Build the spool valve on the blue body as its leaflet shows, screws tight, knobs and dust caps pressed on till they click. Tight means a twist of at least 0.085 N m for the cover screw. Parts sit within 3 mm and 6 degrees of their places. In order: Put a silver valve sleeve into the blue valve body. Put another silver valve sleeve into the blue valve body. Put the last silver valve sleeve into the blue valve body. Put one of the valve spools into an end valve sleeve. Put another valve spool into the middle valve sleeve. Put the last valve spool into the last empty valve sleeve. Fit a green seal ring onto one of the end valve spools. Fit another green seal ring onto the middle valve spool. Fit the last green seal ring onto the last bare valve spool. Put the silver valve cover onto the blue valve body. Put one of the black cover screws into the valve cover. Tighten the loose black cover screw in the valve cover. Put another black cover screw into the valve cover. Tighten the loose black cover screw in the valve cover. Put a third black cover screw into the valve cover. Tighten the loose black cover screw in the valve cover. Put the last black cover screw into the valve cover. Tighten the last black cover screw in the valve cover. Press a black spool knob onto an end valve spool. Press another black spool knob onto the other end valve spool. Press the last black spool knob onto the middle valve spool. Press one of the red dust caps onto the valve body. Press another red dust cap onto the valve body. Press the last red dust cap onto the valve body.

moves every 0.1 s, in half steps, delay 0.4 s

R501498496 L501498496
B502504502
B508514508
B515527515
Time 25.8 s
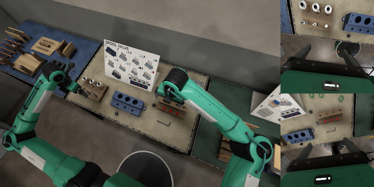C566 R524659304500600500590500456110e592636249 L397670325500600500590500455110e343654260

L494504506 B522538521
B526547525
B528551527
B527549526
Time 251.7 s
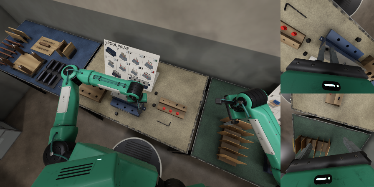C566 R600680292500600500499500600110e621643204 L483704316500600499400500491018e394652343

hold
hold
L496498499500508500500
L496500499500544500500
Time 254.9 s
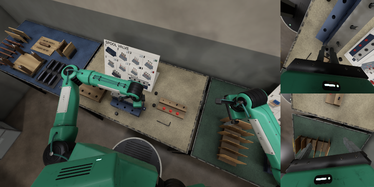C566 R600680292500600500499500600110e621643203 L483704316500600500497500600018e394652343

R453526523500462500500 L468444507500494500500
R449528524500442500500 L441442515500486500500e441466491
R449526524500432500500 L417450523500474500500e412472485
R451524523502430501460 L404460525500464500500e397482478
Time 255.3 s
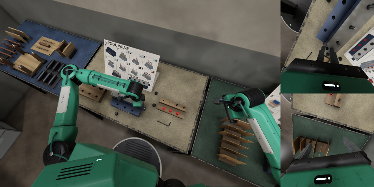C566 R596682294500600500492500600110e621643206 L483699316500600500497500600018e394650343

R453524523502430501460 L397470526500458500500e392490469
R455522524500430500471 L399476527500454500500e392494463
R454524526500430500500 L398480529500454500500e397498456
R453524525500430500500 L398480529499454502500e401496451
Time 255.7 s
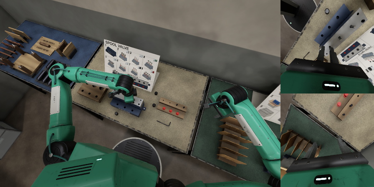C566 R586688300500600500448500586053e620644214 L467689321500600500479500598018e377644339

R451522523502430501500 L395484530499454502500
R453522523502430501500 L394486528500454500500
R453522523500430500500e490504545 L394488528500454500500
R453522525500430500500e486498550 L395490530499454502500
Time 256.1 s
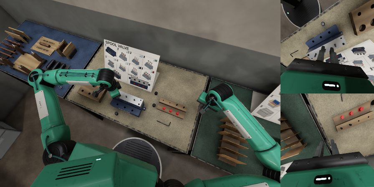C566 R577694305500600499412500548024e619645223 L446684327500600500448500585018e353643330

R453520523502430501500e484506550 L397490533499454502500
R456522522502430501500e486512544 L397492531500454500500
R456522522500430500500e482508549 L396492528500454500500
R456524522500430500500 L396494528501454503540
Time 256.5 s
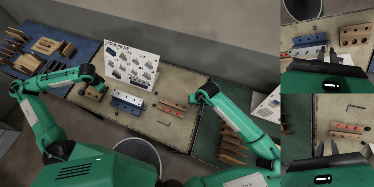C566 R566699311500600500400500498024e617646232 L423682334501600500422500563018e333644315

R455528524500432500500 L396496528501454503540
R458534523502438501500 L398496529500454500540
R467540516502458501500 L399496527500456500540
R480540508502478501500 L401496526501462503540
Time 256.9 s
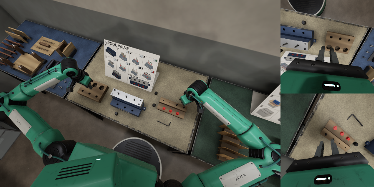C566 R557704316500600499415500448024e613648242 L401681340500600500405501532018e320647300

R491532501500490500500 L413496524501474503540
R498520499 L429496521500486500540
R501512498 L450498514500494500540
R503506497 L470498506501498503523
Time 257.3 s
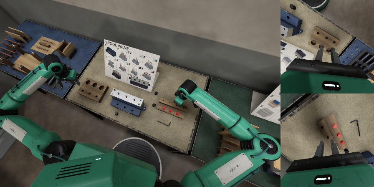C566 R550712320500600500436500423024e610652249 L379680347501600500400501501047e312650286

R503502497 L489498502
hold
L501498498500500500500
hold
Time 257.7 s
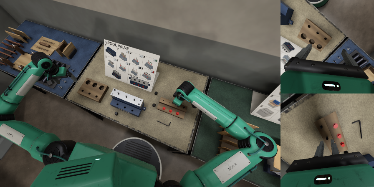C566 R549716320500600500437500422024e610653250 L367680350500600500400500494110e310650281

hold
hold
L504496495
R503500497 L506496494
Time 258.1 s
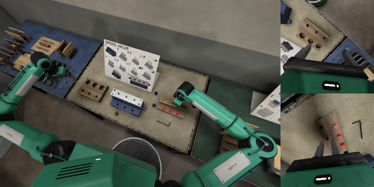C566 R549716320500600500437500422024e610653250 L366680351500600500400500494110e310650281

R504500495
L503498497
hold
hold
R501508498
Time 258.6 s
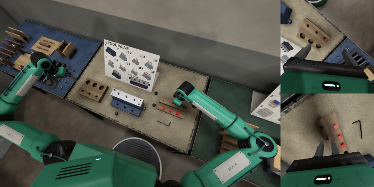C566 R550716320500600500437500422024e610653249 L367680350500600500400500494110e310650281

R501518496
R501524496
R501526496
R501520498
R501512498
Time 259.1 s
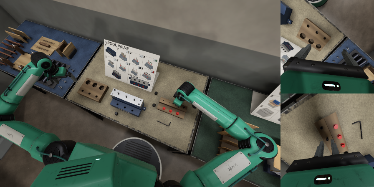C566 R550717320500600500437500422024e610654249 L367680350500600500400500494110e310650281

R501506498
R501504498
hold
hold
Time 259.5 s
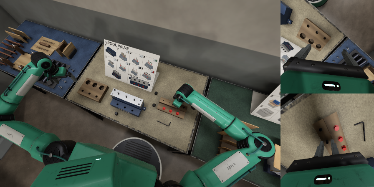C566 R550722320500600500437500422024e610656249 L367680350500600500400500494110e310650281

R501498498502500501476
hold
hold
hold
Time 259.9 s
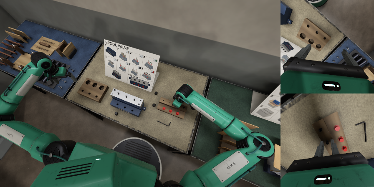C566 R550723320500600500437500422024e610656249 L367680350500600500400500494110e310650281

R501498496
R501488496e499488502
R501476496
R501460498
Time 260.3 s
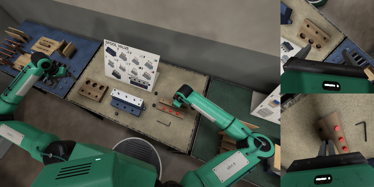C566 R550723320500600501437500422009e610656249 L367680350500600500400500494110e310650281

R501454498
R501456498
R503462499
R501474498
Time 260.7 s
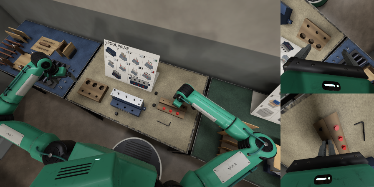C566 R550718320500600501437501422009e610654249 L367680350500600500400500494110e310650281

R501486496
hold
hold
hold
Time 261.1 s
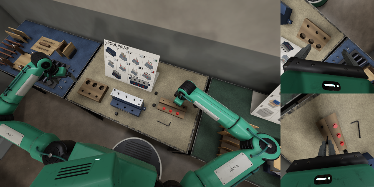C566 R550711320500600501437500422009e610651249 L367680350500600500400500494110e310650281

R482488508500498500500
R460474517500492500500
R435462527500474500500
R416458531500456500500
R409458533500440500500e447478576
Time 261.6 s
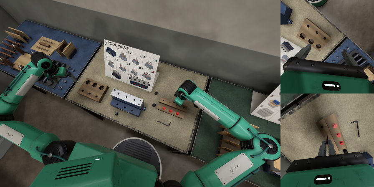C566 R550710320500600500437500422009e610650250 L367680350500600500400500494110e310650281

R411460529500430500500e441476574
R412460526500428500500
R411464523500426500500
R409464522502426501500
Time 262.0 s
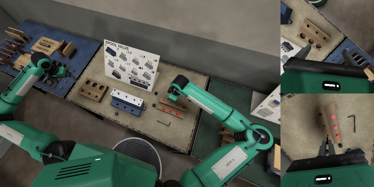C566 R535703326500600500457500410009e601646264 L367680350500600500400500494110e310649281

R408466520501428503500
R405468515499428502500
R404470512500426500500
R404470512502426501500
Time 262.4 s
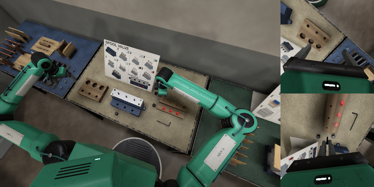C566 R515695332501600500510500401009e588642278 L367680350500600500400500494110e310650281

R404470512502426501500
R403474509500426500500
R404476508500426500500
R403480503502426501500
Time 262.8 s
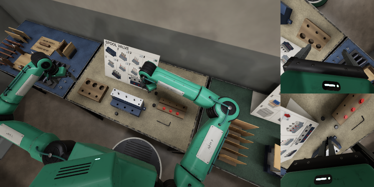C566 R495688336500600500560500420009e572640289 L367680350500600500400500494110e310650281

R404482501502426501500
R403486499502428501500
R401490496500430500500
R401498492500438500500
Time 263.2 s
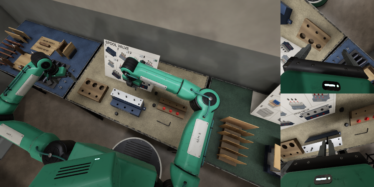C566 R474683339500600500593500464009e554638297 L367680350500600500400500494110e310650281

R403506490502450501500
R427520490501468503500
R455532490501484503500
R481532493
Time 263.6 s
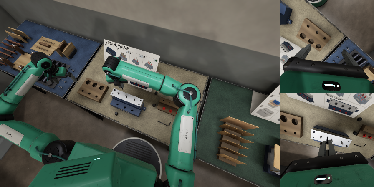C566 R452681339501600500599500516009e534637302 L367680350500600500400500494110e310650281

R495522496500500500500
R503512499
R501506496
hold
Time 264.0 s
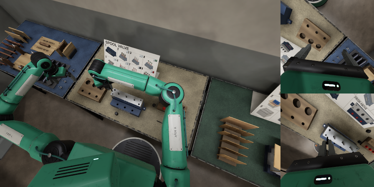C566 R438686337500600500593500536009e525640303 L367680350500600500400500494110e310650281

hold
R503498499
hold
hold
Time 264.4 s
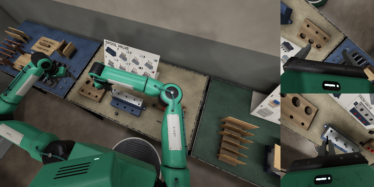C566 R438689337500600500594500535009e525641303 L367680350500600500400500494110e310650281

R502502494
R502506494
R502510494
R501512496
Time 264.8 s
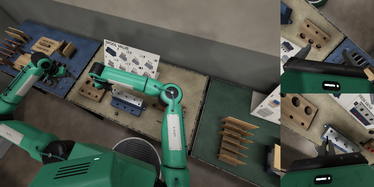C566 R438689337500600500594500535009e525641303 L367680350500600500400500494110e310650281

R501514496
R499512496
R501510496
R501508496
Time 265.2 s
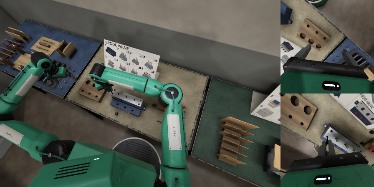C566 R438691337500600500594500535009e525643303 L367680350500600500400500494110e310650281

hold
hold
hold
R501508498
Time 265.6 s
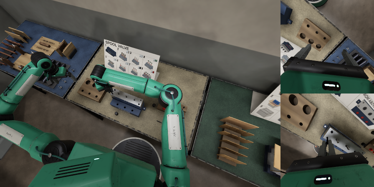C566 R438694336500600500594500535009e525644303 L367680350500600500400500494110e310650281

R501520498
R501530496
R501532496
R503528499
R503520497
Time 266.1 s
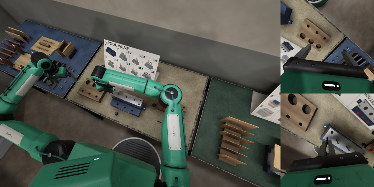C566 R438696336500600500594500535009e525645303 L367680350500600500400500494110e310650281

R503512497
R501506498
R501502498
hold
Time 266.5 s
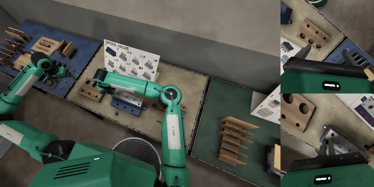C566 R438703336500600500594500535009e525649304 L367680350500600500400500494110e310650281

hold
R501500498502544501500
R501502498502588501500
R503502499500606500500
R503502499500606500500
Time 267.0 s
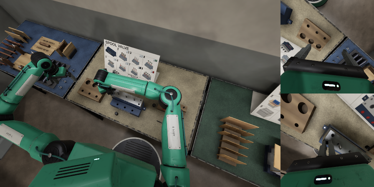C566 R438703336500600500594500535009e526649304 L367680350500600500400500494110e310650281

R503502499500608500500
R503502499500608500500
R503502499500608500500
R503502499500608500500
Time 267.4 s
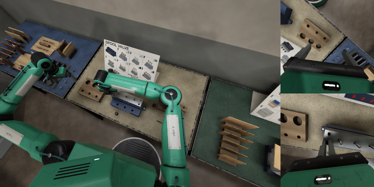C566 R438703336500600500597500476009e526649304 L367680350500600500400500494110e310650281

R503502499500608500500
R503502499500608500500
R503502499500608500500
R503502499500610500500
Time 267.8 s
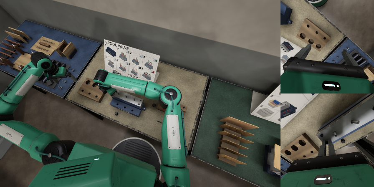C566 R438704336500600500552500415009e526648304 L367680350500600500400500494110e310650281

R503502499500608500500
R503502499500608500500
R503502499501608498500
R503502499501608498500
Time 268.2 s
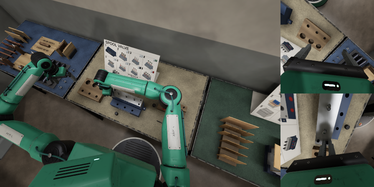C566 R438704336500600500476500403009e526648303 L367680350500600500400500494110e310650281

R503502499500608500500
R503500499500608500500
R503500499500608500500
R503500499500610500500
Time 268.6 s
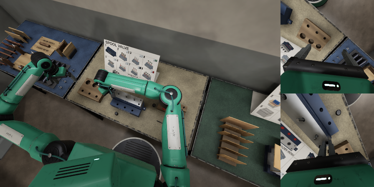C566 R438704336500600500414500448009e525647303 L367680350500600500400500494110e310650281

R503500499500610500500
R503500499500608500500
R503500499500608500500
R503500499500608500500
